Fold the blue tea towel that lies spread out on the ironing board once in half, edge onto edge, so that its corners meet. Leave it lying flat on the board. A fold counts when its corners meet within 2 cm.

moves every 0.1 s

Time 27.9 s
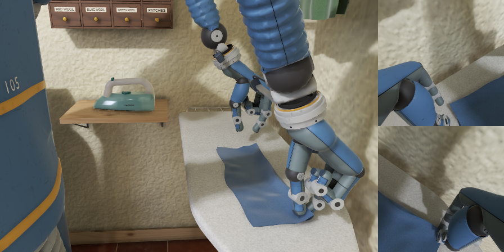C520 R564596386479598497597521510000t526574696i529598699m511572601r482569590e488441334 L553585484493600499401493490014t526454698i528397700m511430619r482435607e466423482

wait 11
L494498497t500494500i501506500
L489498495501499499500
L480499491t500494500i501506500
L473500488501500498500t500495500i500506500
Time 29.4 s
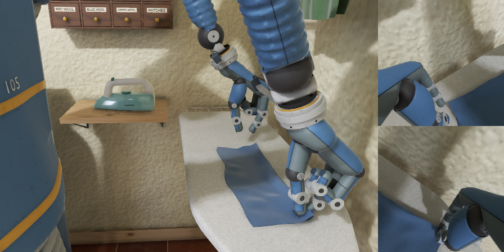C520 R564596386479598497597521510000t526574696i529598699m511572601r482569590e488441334 L550585483494600500401494489005t526447698i529403700m511430619r482435607e465422480

L467504486501500497500t500495500i500505500
L463508485t500495500i501506500
L463515484500500497500t500495500i501506500
L466520485500500498500t500495500i501506500
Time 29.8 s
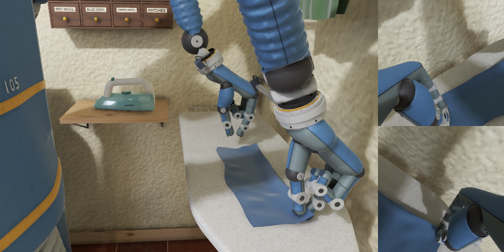C520 R564596386479598497597521510000t526574696i529598699m511572601r482569590e488442334 L540587478498600500401498489000t527441698i530410701m511430619r482435607e464420476

L472525488500500498500t500494500i501506500
L480527491t500494500
L487525494500500499500t500496499i500504499
L493520496t501488496i502513496m500500497r500500497
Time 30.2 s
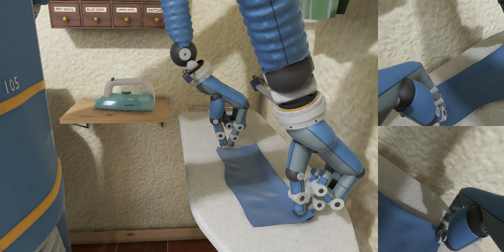C520 R564596386479598498597521510000t526574696i529598699m511572601r482569590e488442334 L535595476500600501401501489000t527437698i530414701m511430619r482435607e468424475

L496512498t500494498i501506498m500501495r500500495
Lt500496499i501504499m500501495r500500495
L498501499t500497499i500503499m500500495r500500495
Lm500500496r500499496
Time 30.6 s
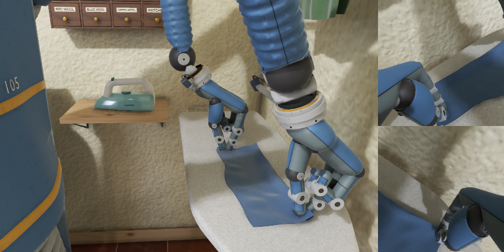C520 R564596386479598497597521510000t526574696i529598699m511572601r482569590e488442334 L534598476501600500401501489000t527436698i530415701m511431613r482435600e470427475

Lm500499496
Lt501493498i502508498m500499498
Lt501483494i503518494r500499499
Lt503473490i505527489m500499497r500499497
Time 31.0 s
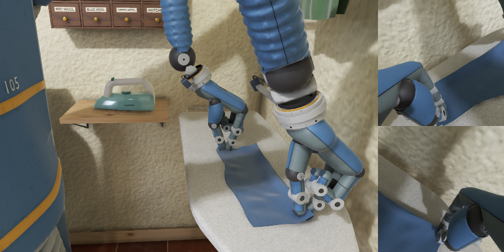C520 R564596386479598497597521510000t526574696i529598699m511572601r482569590e488442334 L534598476500600500401500489000t526436698i531417700m511430610r482434598e470427475

L499499500t503472490i505527489m500500495r500499496
L499499503m500500495r500499496
L500499508m500500496r500499496
L500499511m500499497r499499497
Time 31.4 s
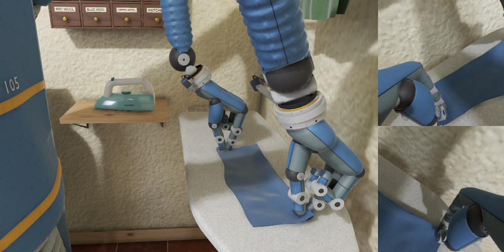C520 R564596386479598498597521510000t526574696i529598699m511572601r482569590e488442334 L534598477500600501401500489000t526435698i530417700m511429604r482432592e470427476

L501499513m500499497r499499497
L500499510m500499498
Lr500499499
hold
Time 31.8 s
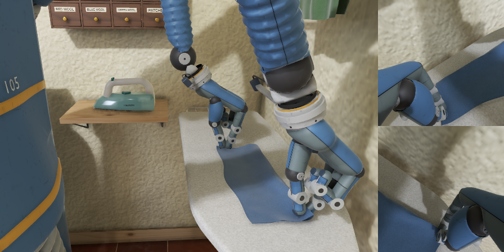C520 R564596386479598498597521510000t526574696i529598699m511572601r482569590e488442334 L535598480500600500401500489000t526435698i531417700m511428601r481431590e470428480

hold
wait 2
Rt503519492 L499495500t504474490
Rt502508496i502485496m500500503r500498503 L499491500t503484493i503516493m500501504r500501504
Rt501488500i500497499m500499507r500498508 L499484500t502503498i500496498m500501509r501504510
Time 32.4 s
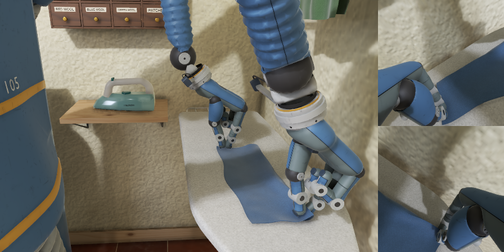C520 R564596386479598498597521510000t526573696i529597699m511572602r482568591e488442334 L534598480500600500401500489000t526435698i531417700m511428602r481431591e469427480

Rt500476502i499505501m500496513r500496514 L499477500t502513500i498482500m500504514r500502510
Rt500475503i499508502m499499514r500497513 L500471501t501518501i498482501m500502513r500501509
R499498498t500482502 L500468503i498486501m500500508r500501508
R501498492501500499500t500494501m499502505 L501467505
